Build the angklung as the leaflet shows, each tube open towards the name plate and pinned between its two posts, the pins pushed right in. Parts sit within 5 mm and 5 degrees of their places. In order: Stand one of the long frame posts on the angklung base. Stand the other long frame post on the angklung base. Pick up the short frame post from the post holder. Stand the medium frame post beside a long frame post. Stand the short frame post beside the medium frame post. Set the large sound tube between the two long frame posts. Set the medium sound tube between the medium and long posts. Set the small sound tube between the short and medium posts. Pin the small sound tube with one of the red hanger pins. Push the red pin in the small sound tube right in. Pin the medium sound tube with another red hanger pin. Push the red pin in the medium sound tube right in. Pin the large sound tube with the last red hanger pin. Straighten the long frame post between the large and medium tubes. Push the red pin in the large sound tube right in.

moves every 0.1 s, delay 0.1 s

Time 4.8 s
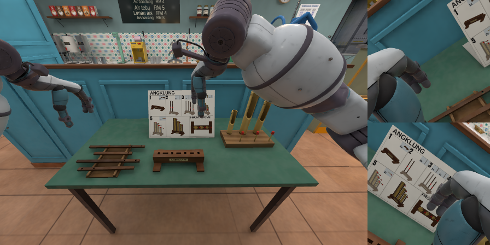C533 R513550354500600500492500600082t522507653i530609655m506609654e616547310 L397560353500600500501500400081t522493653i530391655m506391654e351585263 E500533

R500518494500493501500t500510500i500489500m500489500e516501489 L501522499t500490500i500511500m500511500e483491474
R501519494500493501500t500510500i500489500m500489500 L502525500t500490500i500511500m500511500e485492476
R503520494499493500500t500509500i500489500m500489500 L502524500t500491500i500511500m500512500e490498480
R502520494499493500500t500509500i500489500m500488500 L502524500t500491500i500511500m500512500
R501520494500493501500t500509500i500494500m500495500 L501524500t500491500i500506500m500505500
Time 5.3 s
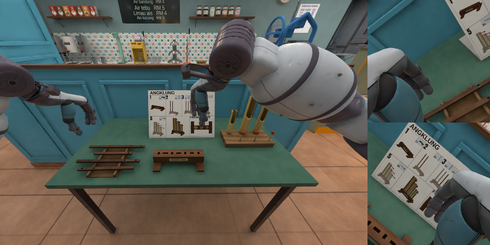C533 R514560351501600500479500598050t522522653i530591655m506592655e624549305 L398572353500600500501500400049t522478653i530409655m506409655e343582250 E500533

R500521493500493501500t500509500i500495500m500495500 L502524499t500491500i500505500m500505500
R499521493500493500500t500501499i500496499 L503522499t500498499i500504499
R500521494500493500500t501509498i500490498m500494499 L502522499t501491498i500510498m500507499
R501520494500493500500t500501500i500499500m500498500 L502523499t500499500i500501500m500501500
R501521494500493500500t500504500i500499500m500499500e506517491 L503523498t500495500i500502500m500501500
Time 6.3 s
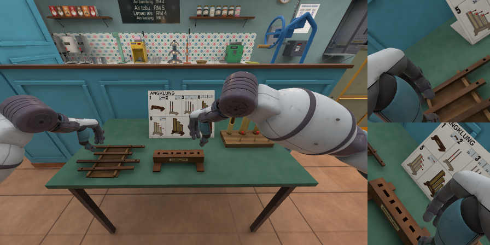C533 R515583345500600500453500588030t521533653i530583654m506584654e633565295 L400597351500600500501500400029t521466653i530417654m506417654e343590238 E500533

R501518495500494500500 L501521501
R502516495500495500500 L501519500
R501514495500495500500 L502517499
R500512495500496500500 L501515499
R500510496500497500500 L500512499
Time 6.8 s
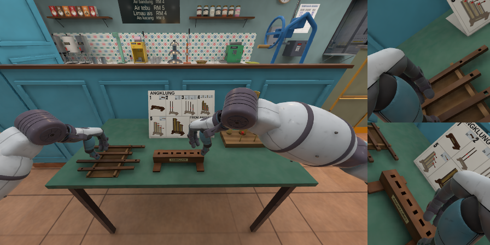C533 R515591342500600500445500583032t521532653i530584654m506584654e636569290 L401608351500600500501500400032t521469653i530416655m506416654e344594234 E500533

R500508497499497500500 L500509499
R500505498 L500506500
R500502499 L500504500
L500502500
R500500500
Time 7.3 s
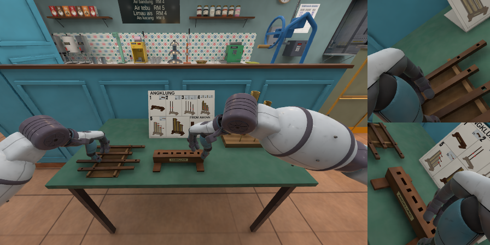C533 R515595341500600500442501581032t521532653i530584654m506584654e637571288 L401612351500600500501500400032t521469653i530416655m506416654e344596233 E500533

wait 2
L500502500
L500504500
L500507499
L500510499500499500500
L500514500
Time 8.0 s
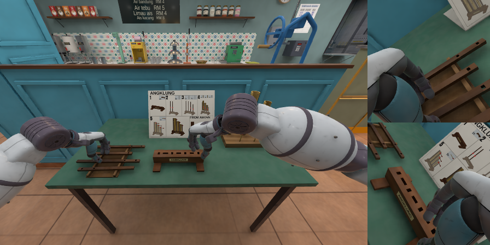C533 R515595341500600500442500581032t521532653i530584654m506584654e637571288 L401613351500600500501500400032t521469653i530416655m506416654e344596232 E500533

L501516500
L501514500
L500511500
L500508500
L500507499
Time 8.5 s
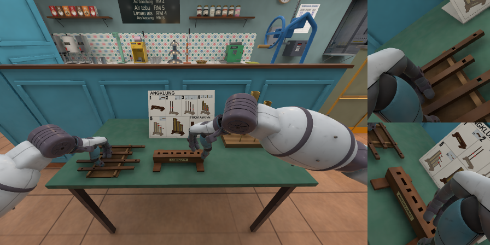C533 R515595341500600500442500581032t521532653i530584654m506584654e637571288 L401620351500600500502500400031t521469653i530416655m506417654e345599230 E500533

Lm500498501
hold
Lm500498501
hold
Lt500498500i500503500m500499501
Lt500495500i500506500m500503501
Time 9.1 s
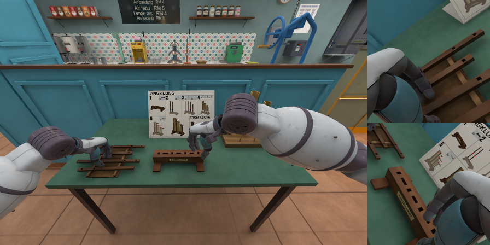C533 R515595341500600500442500581032t521532653i530584654m506584654e637571289 L401621351499600502502502400031t521468653i530416655m506417654e345599229 E500533

Lt500495500
Lt500495500i500506500m500504501
Lt500496500i500506500m500504501
Lt500496500i500506500m500504500
Lt500496500i500506500m500505500
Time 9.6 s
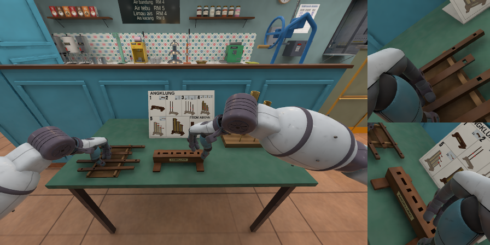C533 R515594341500600500442500581032t521532653i530584654m506584654e637571289 L401621351499600502502502400017t521462653i530425655m506423654e345599229 E500533

Lt500496500i500506500m500504501
Lt500501500i500501500m500503501
Lt500494498i500505498m500499500
Lt502484495i500511496m500503498
Lt503473491i499517493m500505496
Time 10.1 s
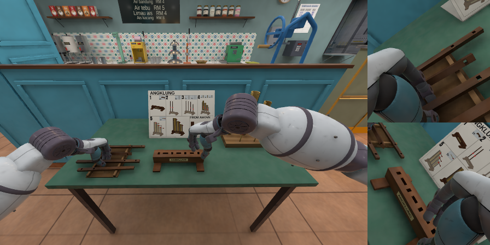C533 R515595341500600500442501581032t521532653i530584654m506584654e637571288 L401622351500600500502500400011t521460653i530429655m506428654e345599229 E500533

Lt503473490i499518492m500508496
Lt504473490i499519492m500509496
hold
hold
L499499501
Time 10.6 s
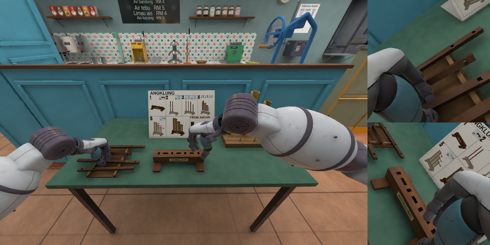C533 R515594341500600500442500581032t521532653i530584654m506584654e637571288 L401622351500600500502500400008t521457653i529430655m506428654e345599229 E500533

L499497501
L500494500
L500492500
L500491500
L500490500
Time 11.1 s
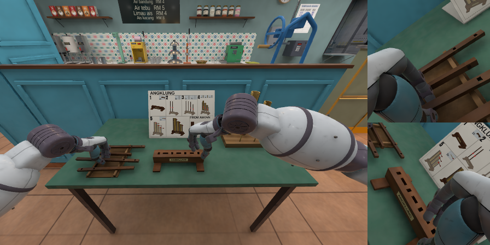C533 R515595341500600500442500581032t521532653i530584654m506584654e637571288 L401619351500600500502500400008t521457653i529430655m505428654e345598230 E500533

L501487500500500498500
L502484501500500497500
L504480502500500494500
L506476502500499490500
L508471503500499486500
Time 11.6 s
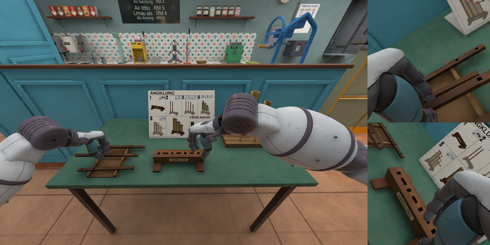C533 R515595341500600500442501581032t521532653i530584654m506584654e637571288 L403610351507600500502500400008t521457653i529430655m505428654e344597232 E500533

L509468503500499484500
L510468502499499483500
L511470501499500483500
L514474501500500483500
L519478501500499482500
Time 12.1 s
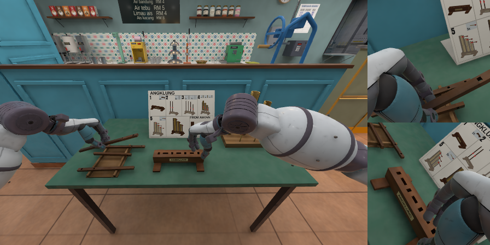C533 R515595341500600500442500581032t521532653i530584654m506584654e637571288 L410593352536593500503499400008t521457653i529430655m505428654e346599235 E500533

L523483501500499482500
L525486502500499483500
L525486503500499483500
L525485503500499482500
L525487502500499482500
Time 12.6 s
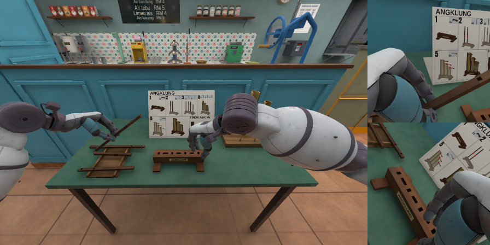C533 R515595341500600500442501581032t521532653i530584654m506584654e637571288 L424583354564577501504498400008t521457653i529430655m505428654e353608239 E500533

L525488502500499483500e522525506
L525488502500499483500e524525507
L526488502500499483500
L529490503500500482500
L533492504500499482500m501509496
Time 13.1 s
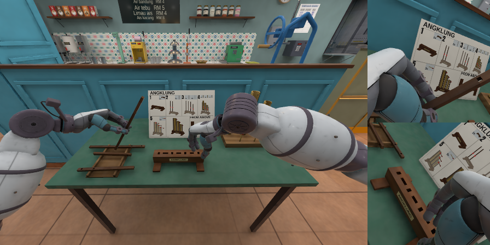C533 R515594341500600500442501581032t521532653i530584654m506584654e637571288 L439575355585552503505497400008t521457653i529430655m505428654e365620243 E500533

L538497504500499483500
L542501503500499483500
L544502502500499483500e545533499
L544501501500499483500
L542502502500499483500
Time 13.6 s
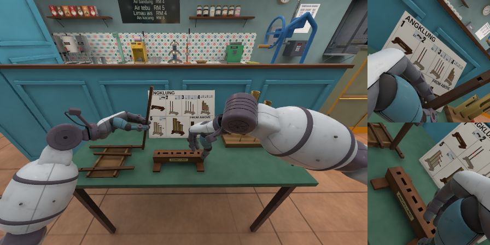C533 R515594341500600500442501581032t521532653i530584654m506584654e637571288 L461573357597523504505495400008t521457653i529430655m506428654e384635245 E500533

L538503502500499485500
L531505501500499489500
L525507500500499492500
L518509500
L513511500
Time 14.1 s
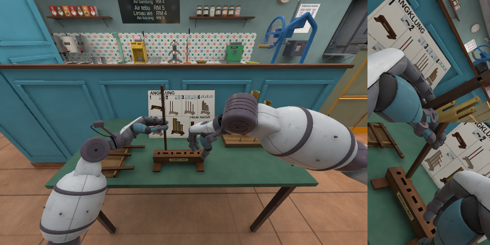C533 R515594341500600500442501581032t521532653i530584654m506584654e637571288 L479575358600501505505494400008t521457653i529430655m506428654e405647242 E500533

L509511500
L507510500
L505506500
L504504500
hold
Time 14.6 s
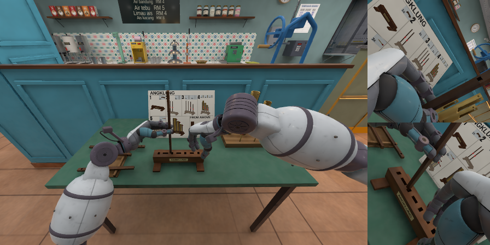C533 R515594341500600500442501581032t521532653i530584654m506584654e637571288 L483579358600501505505494400008t521457653i529430655m506428654e409649240 E500533

Lt504474491m500510495
hold
hold
L500500499501500499500
hold
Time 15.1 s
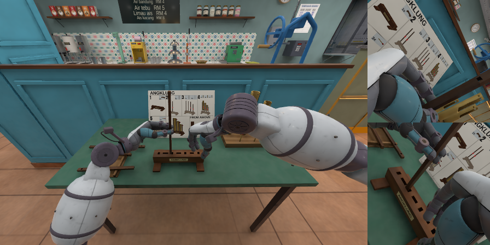C533 R515594341500600500442500581032t521532653i530584654m506584654e637571288 L483580358600501505505494400008t521458653i529430655m505428653e409649240 E500533

L500501499501501499500
L500501499502501499500
L500502499502500499500
L500501499501500499500
hold
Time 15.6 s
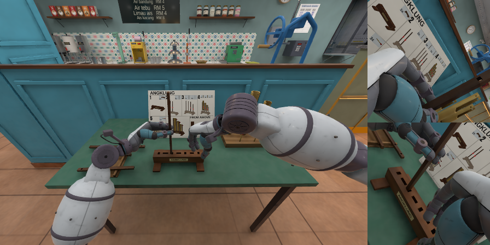C533 R515594341500600500442501581032t521532653i530584654m506584654e637571288 L483580357600499505505497400008t521458653i529430655m505428653e410650238 E500533

L500500500500500499500
hold
hold
hold
L500500500501501500500
hold
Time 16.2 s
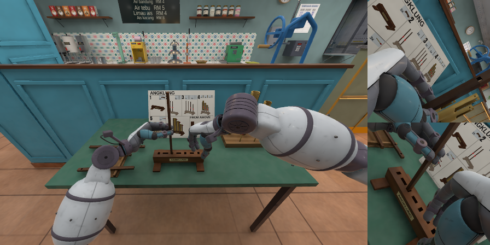C533 R515594341500600500442500581032t521532653i530584654m506584654e637571288 L483580357600498504504497400008t521458653i529430655m505428653e410650238 E500533

L500500500500501499500
L500500500500501499500e504502500
L501501499
hold
hold
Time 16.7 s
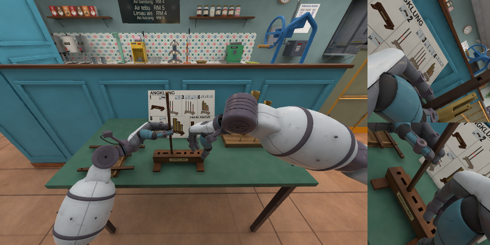C533 R515594341500600500442501581032t521532653i530584654m506584654e637571288 L483580357600497503503498400008t521458653i529430655m505428653e411651238 E500533

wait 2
L500499501
hold
L500500501
L500501500
L500502500
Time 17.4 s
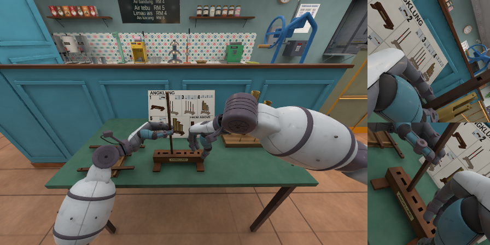C533 R515594341500600500442500581032t521532653i530584654m506584654e637571288 L483580357600497503503498400008t521458653i529430655m505429653e411651238 E500533

L500502500
L500502500
L500503500
L500504500
L500504500
